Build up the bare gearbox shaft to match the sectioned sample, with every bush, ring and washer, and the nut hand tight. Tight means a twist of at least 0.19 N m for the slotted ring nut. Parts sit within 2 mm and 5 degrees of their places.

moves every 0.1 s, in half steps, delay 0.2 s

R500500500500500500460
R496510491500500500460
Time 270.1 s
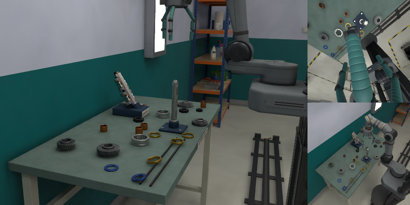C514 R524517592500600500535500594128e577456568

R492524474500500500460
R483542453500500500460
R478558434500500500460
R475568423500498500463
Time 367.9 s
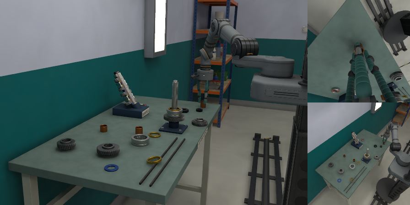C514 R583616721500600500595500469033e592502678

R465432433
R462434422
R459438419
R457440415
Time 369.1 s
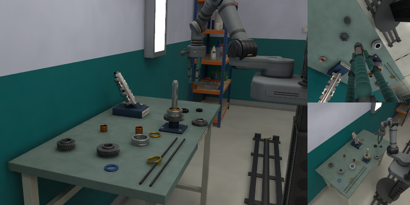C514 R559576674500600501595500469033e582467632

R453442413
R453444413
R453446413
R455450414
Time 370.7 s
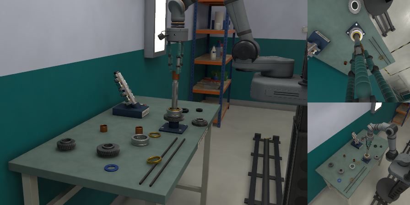C514 R529554615500600500595500469033e578459591

hold
R493506500503502490500
R487514499505502480500
R489518498503500483500
R495516501
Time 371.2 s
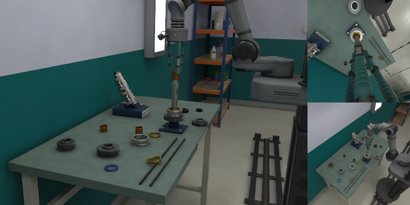C514 R528554615503600501595498468033e576460591

R502506501
R504502500
R503502499
R502500501
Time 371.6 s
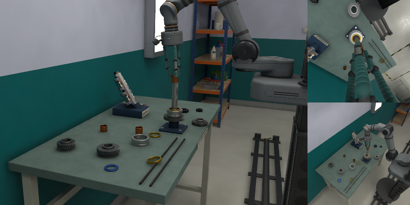C514 R527557615510599502594491468033e570463593

R505498503
R506500501
R504504500500500504500
R504506500500500507500
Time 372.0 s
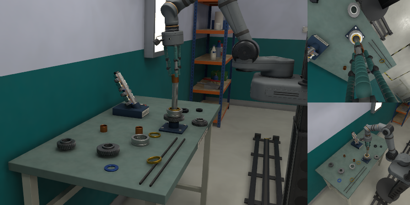C514 R528558615510599502594491468033e571462592

R504504500500500504500
hold
hold
R502504501499500506500
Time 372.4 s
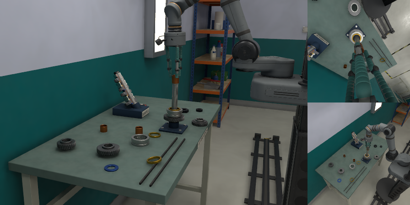C514 R528559615505600502595496468033e573461592

R502510501497500512500
R502524501
R500544500
R497566501
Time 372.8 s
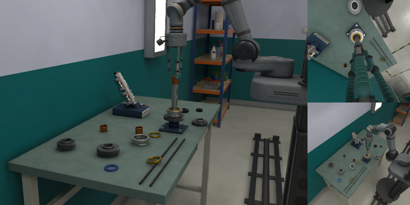C514 R528560615501600500595499468033e575460592

R497580501
R498584499e463530509
R498580499
R500570500
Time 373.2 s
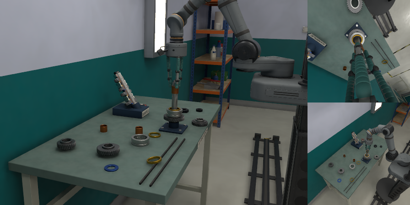C514 R528574615501600500595499468033e569464594

R499556502
R500538500
R500524500501500503515
R500510500
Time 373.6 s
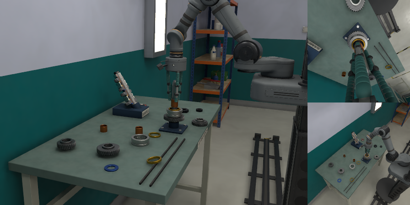C514 R528589615501600500595499468033e562471597

R500502500500500500500
hold
hold
hold
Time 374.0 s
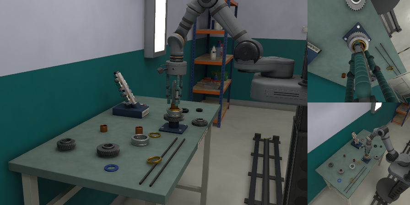C514 R528593615500600500595501468045e560472598

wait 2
R500478500500500500520
R500452500
R502426501
R502410501
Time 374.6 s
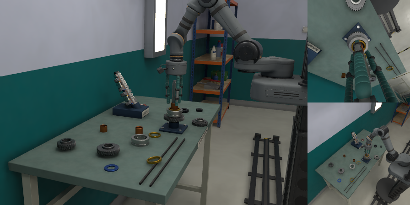C514 R528591615500600500595500468050e561471597

R502406501
R502412501
R503428499
R501444498
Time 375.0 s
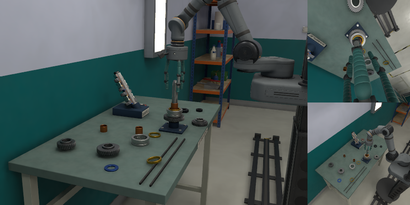C514 R529572615499600501595501468068e571463593

R498462499
R497478501
R500490500
R500496500
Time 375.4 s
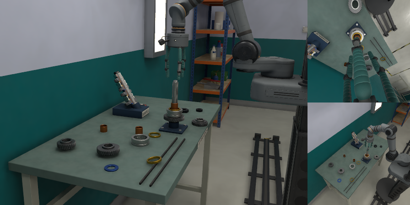C514 R529559615499600501595501468068e577460591

hold
hold
B500501500
B500509500
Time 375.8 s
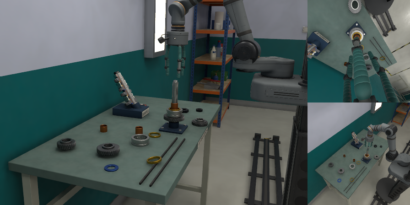C514 R529558615500600500595500468068e577460591

B500522500
B500536500
B500548500
B500555500
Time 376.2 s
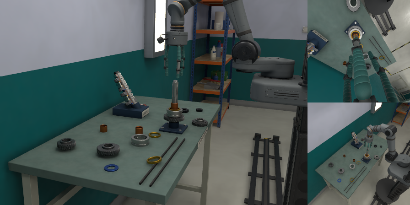C514 R527558610500600500595500468068e576460587

B500558500
B500556500
B500550500
B500539501
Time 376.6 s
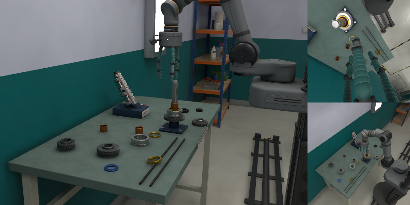C514 R518558587500600500595500468068e567460565

B500525501
B500510500
hold
hold
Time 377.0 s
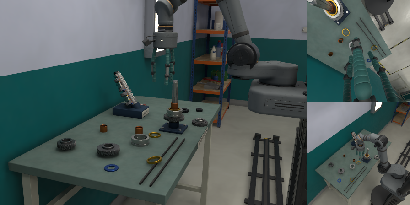C514 R512558571500600501595500469068e561460548

hold
hold
hold
hold
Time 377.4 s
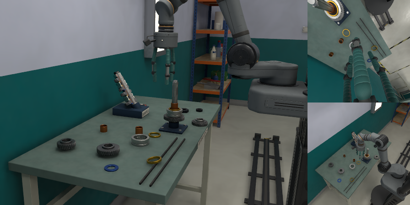C514 R513558573500600500595500468068e561460549

hold
R484514491
R468530479
R449548468
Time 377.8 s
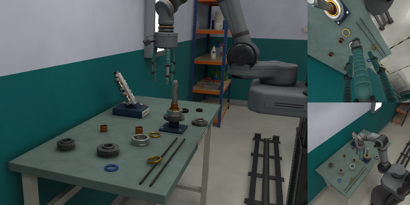C514 R512558573500600500595500468068e561460548

R435560460
R429566455
R426568453
R426566453
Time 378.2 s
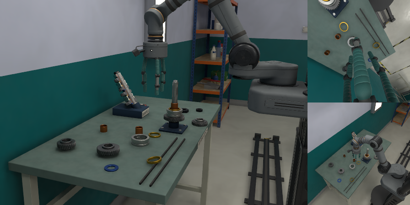C514 R501569565501600500595499468068e550465548

R426566453
R426566453
R426566453
R425566454
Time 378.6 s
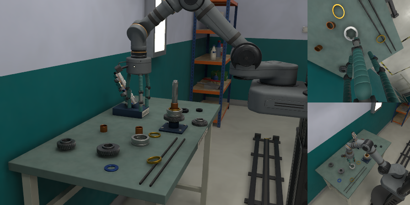C514 R485584555501600500595499468068e535477545

R427566455
R430564457
R434560462
R445548468
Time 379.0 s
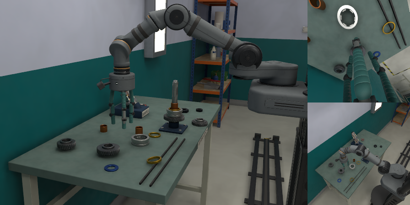C514 R469599545501600501595499468068e521494540

R457536475
R469524482
R480516491
R489506496
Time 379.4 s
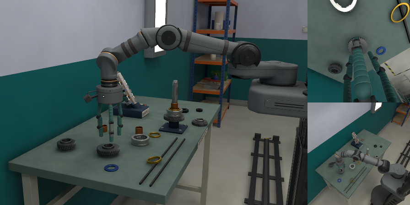C514 R459609538501600501595499468068e513512538

hold
hold
hold
hold
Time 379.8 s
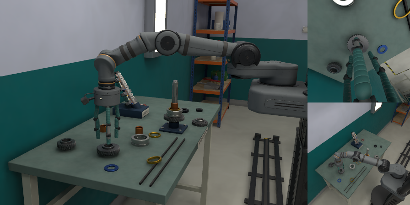C514 R457610537500600500595500468068e512517537

hold
R499500502
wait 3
R502512501
R502524504
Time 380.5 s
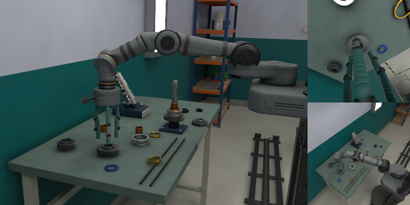C514 R457610537500600500595500468068e512516537

R502530504
R499526502
R498518499
R500512500
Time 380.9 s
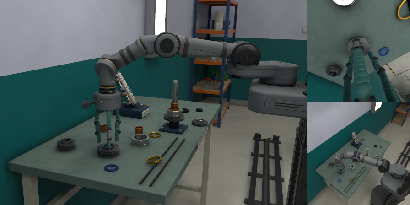C514 R457615538500600500595500468068e512519538

hold
R500502500
hold
R500500500500500500473
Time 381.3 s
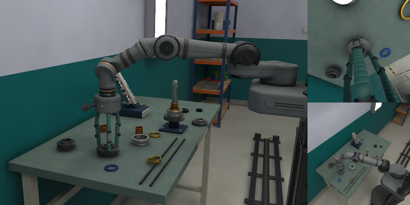C514 R457617538500600500595500468068e512521538

R500500500
hold
hold
hold
hold
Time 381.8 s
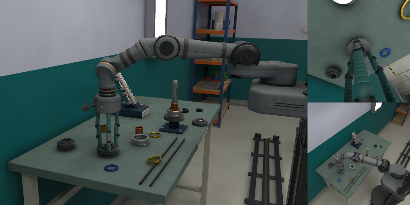C514 R457617538500600500595500468054e512521538

hold
hold
hold
hold
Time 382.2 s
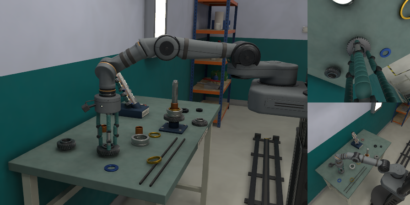C514 R457617538500600500595500468050e512521538

R501476503
R505452507
R520424521
R541406537
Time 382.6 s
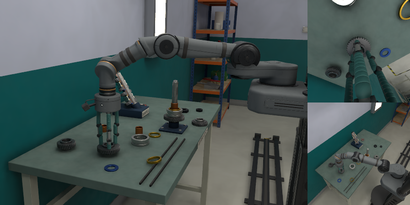C514 R457615538500600500595500468049e512520538

R554408554
R562420564
R567432569
R567434571
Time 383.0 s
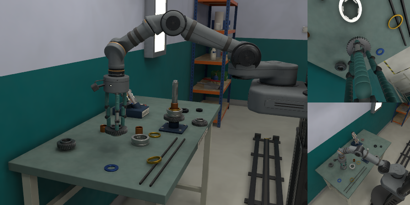C514 R466598548499600500595501468049e518499541

R567436571
R566436570
R565436568
R567436569
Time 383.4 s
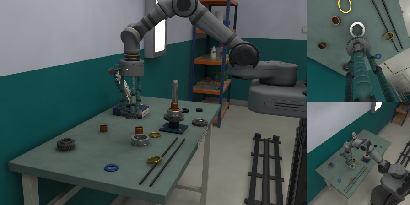C514 R480584563499600500595501469049e529482549

R567436569
R568436570
R567436569
R567436571
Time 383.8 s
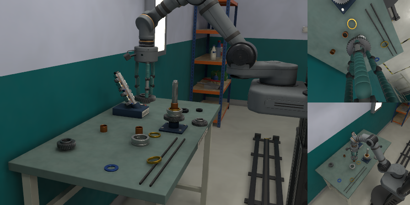C514 R495572578499600500595501468049e542471556

R567436571
R567438571
R567440571
R565446572
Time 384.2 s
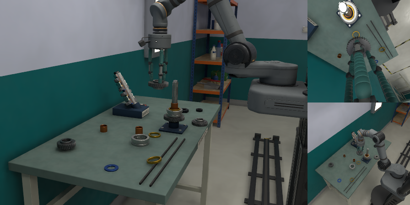C514 R509559593499600500595501468049e554464562

R559458566
R553474561
R544494548e512502519
R534510538
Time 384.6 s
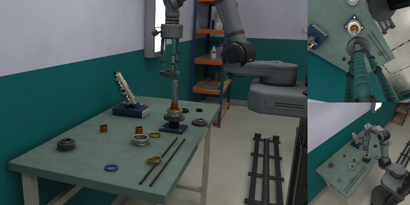C514 R522549608499600500595500468049e564461568

R519518520
R508516507
R503506499
hold
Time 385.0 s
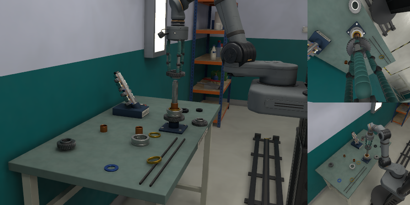C514 R528553615500600500595500468049e565461572

hold
hold
hold
R500514500
R501534498
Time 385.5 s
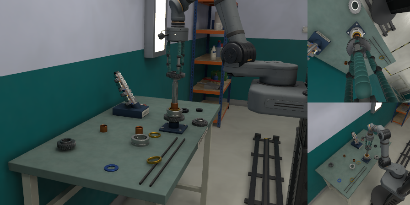C514 R529553615500600500595500468049e565461572

R501556498
R502568501
R501570498
R501566498
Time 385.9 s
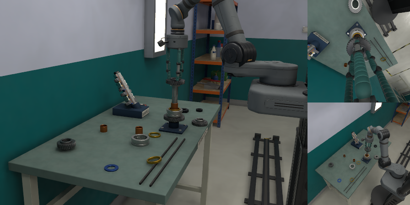C514 R528564615500600500595500468049e563463574

R501556498
R501546498
R501530498
R501518498
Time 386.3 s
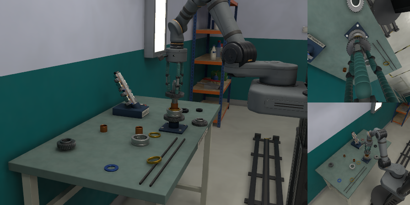C514 R528579615500600500595500468049e558467579

R503508499
R503504499
hold
hold
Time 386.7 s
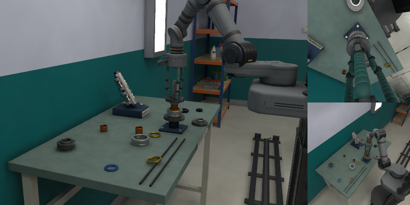C514 R528584615500600500595500468049e556470581

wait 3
R503496499
hold
R503494499
hold
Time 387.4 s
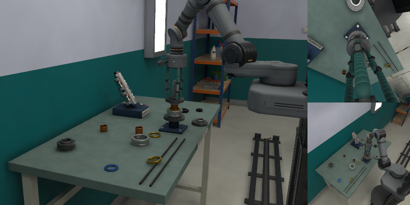C514 R528584615500600500595500468049e556470581

hold
R503510499
R503524499
R503526499
R503520499
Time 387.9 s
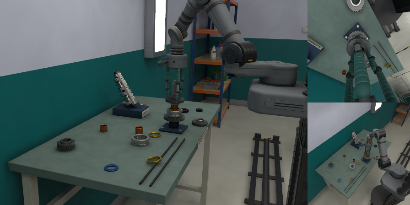C514 R529585615500600500595500468049e556470582

R503514499
R501510498
hold
hold
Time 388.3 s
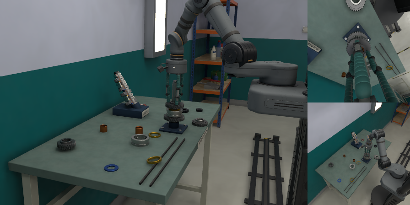C514 R529591615499600500595501468049e554473584

R500500500500500500514
hold
hold
hold
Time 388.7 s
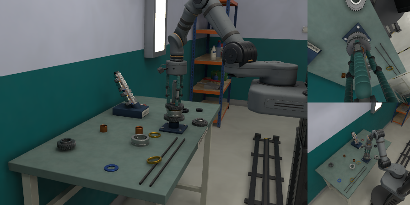C514 R529592615500600500595500468050e553474585

hold
hold
hold
hold
hold
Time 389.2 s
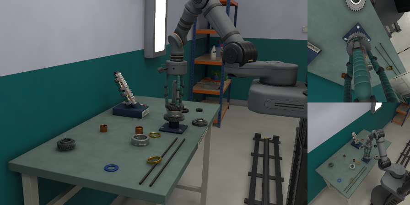C514 R529592615500600500595500468064e553474585

hold
R500502500
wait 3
R500476500500500500507
R500450500
R500422500
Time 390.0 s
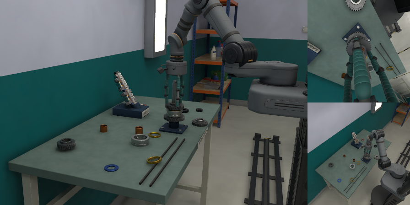C514 R529592615500600500595500468064e553474585

R500406500
R502404501
R502412501
R496428495
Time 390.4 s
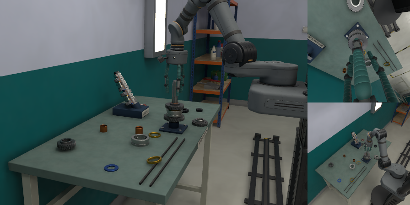C514 R529577615499600501595501468064e559467578

R488446481
R473466454
R458482429
R448502414
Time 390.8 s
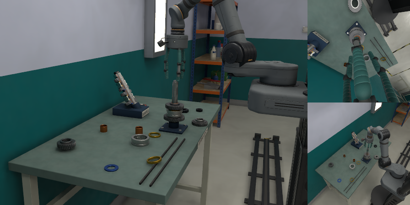C514 R528560613499600501595501468071e563462572

R445518408
R446532409
R447540412
R448546414
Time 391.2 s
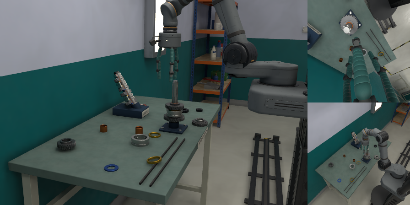C514 R517560596500600500595500468071e560462563

R449548417
R450548415
R451548416
R451550416
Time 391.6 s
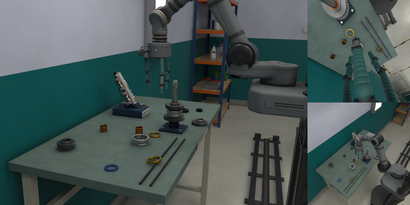C514 R506570577501600500595500468071e551466554

R450550415
R449550417
R450550415
R450550415
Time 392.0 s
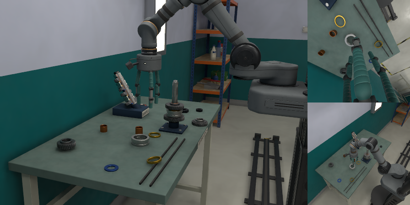C514 R495581558501600500595500468071e540472545

R449550417
R449550417
R449550417
R450550418
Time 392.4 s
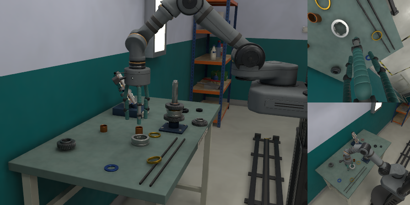C514 R484592540501600501595499468071e530482535

R451548421
R452546424
R456542428
R462536441
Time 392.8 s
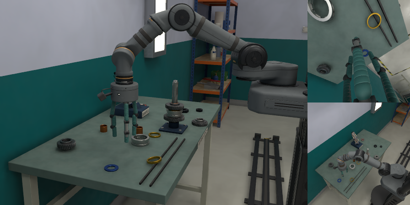C514 R474603521501600501595499468071e522496524

R469528454
R477518473
R487512483
hold
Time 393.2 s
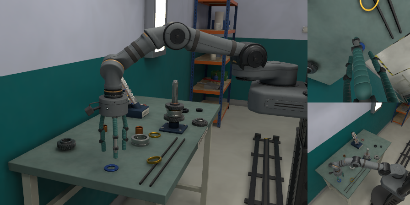C514 R466612508501600501595500468071e517511517

R498500496
hold
hold
R497518501
